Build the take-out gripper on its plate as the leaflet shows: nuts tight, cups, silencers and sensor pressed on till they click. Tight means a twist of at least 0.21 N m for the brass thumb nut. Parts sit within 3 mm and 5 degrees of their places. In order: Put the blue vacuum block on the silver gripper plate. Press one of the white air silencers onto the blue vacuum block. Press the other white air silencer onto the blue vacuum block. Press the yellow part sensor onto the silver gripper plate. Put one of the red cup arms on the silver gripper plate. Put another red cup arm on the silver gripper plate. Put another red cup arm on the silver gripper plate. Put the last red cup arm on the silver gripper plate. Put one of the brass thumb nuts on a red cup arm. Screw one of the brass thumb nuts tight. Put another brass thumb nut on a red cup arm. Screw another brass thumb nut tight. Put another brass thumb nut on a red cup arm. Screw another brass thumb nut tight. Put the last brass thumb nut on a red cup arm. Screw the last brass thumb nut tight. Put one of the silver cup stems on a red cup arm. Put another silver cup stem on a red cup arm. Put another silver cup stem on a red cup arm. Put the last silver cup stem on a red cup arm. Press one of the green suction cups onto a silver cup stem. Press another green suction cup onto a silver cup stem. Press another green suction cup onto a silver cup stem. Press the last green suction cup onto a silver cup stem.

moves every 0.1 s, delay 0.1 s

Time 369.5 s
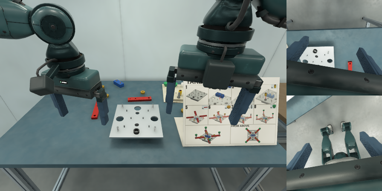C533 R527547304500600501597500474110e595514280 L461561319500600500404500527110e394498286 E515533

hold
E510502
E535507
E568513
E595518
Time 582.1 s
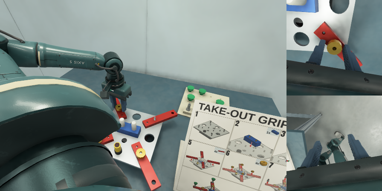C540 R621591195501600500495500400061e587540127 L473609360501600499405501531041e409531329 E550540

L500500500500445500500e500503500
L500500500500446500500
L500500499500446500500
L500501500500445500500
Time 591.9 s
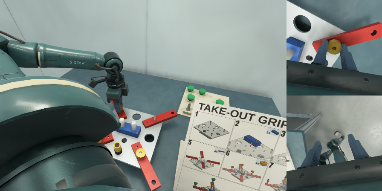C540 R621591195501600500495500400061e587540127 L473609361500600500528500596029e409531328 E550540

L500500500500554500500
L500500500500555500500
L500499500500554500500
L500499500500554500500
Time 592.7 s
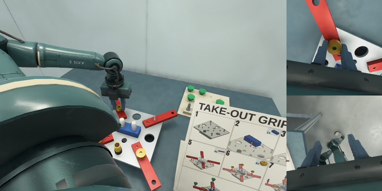C540 R621591195501600500495500400061e587540127 L474610360500600500593500463029e409532328 E550540

L501500500500555500500
L501500500500555500500
L501500500500555500500
L501500500500555500500
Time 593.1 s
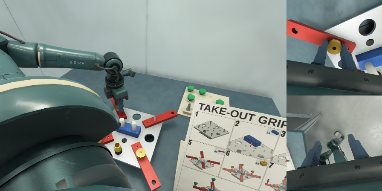C540 R621591195501600500495500400061e587540127 L474610360500600500545500410029e409531328 E550540

L501500500500554500500e498502499
L501500500500554500500
L501500500500555500500
L501500500500555500500
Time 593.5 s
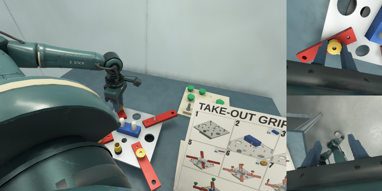C540 R621591195501600500495500400061e587540127 L473609360500600500454500411029e409531328 E550540

L501500500500555500500
L501500499500554500500
L500500499500555500500
L500500499500555500500e500502500
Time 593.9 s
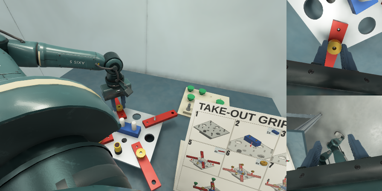C540 R621591195501600500495500400061e587540127 L473609360500600500403500475029e409531328 E550540

L500500500500554500500
L500500500500555500500
L500500500500551500500
L500500500500531500500
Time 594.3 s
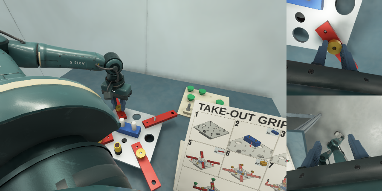C540 R621591195501600500495500400061e587540127 L473610360500600500416500555029e409531329 E550540

L500500500500511500500
hold
hold
L500500500500500500515
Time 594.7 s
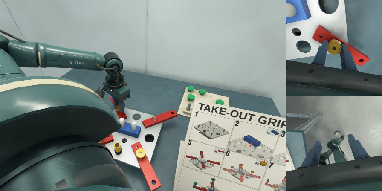C540 R621591195501600500495500400061e587540127 L473610360500600500428500569029e409531329 E550540

L500500500500500500512
hold
hold
L500500500500496500500
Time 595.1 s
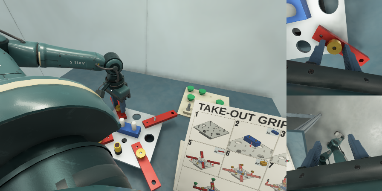C540 R621591195501600500495500400061e587540127 L473610360500600500428500570041e409531329 E550540

L500500500500476500500
L500500500500456500500e500503500
L500500499500448500500
L500499500500446500500
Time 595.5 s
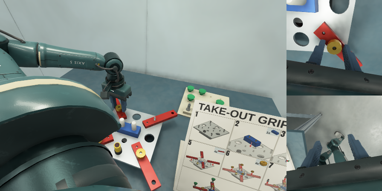C540 R621591195501600500495500400061e587540127 L473610360500600500409500541041e409531329 E550540

L500499500500445500500
L500500501500445500500
L500500500500446499500
L501500500500445500500e499504500
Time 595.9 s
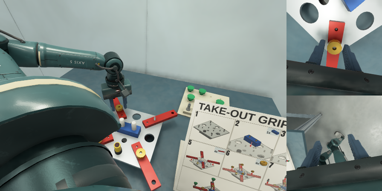C540 R621591195501600500495500400061e587540127 L473609360500600500413500450041e409531328 E550540

L500500500500445500500
L501500500500445500500
L500500499500446500500
L500499500500446500500
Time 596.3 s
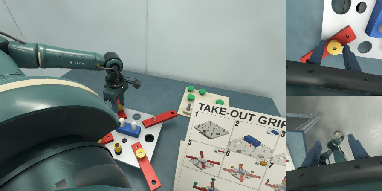C540 R621591195501600500495500400061e587540127 L474610360500600500479500402041e409532329 E550540

L500499500500446500500
L499500500500445500500
L499500500500445500500
L500500500500445500500e500503500
